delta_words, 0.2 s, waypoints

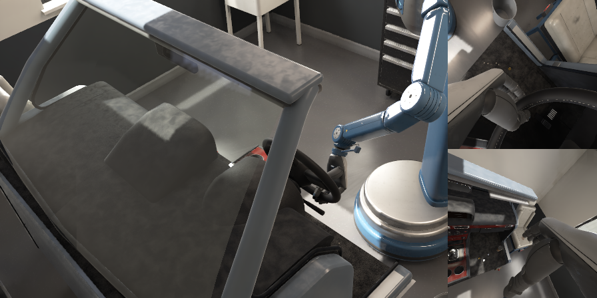R -51 741 2041, 0 100 0, -100 0 6, 136, tips 21 -15 175, 30 148 177, 6 149 178, -18 150 173, -40 147 146. L 189 1552 1405, -77 23 -60, -38 -92 13, 14, tips 20 -46 175, 29 -83 179, 6 -81 179, -18 -83 172, -40 -78 156. Camera 2513, -9 66 75, 99 13 0

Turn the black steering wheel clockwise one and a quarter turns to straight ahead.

R right 2 away 1 tipaway 0 L right 28 up 29 near 41 tipnear 13 cw 5 tipright 11 close 14t504473490i499519493m500510495r501503499l500501500
